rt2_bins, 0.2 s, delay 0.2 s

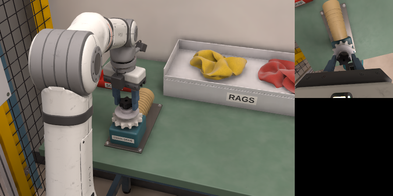R 514 133 989, 0 0 -100, -3 -100 0, 48. Camera -199 -291 1612, 72 36 -59, 44 -90 -2

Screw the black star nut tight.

0 128 128 128 127 128 128 184
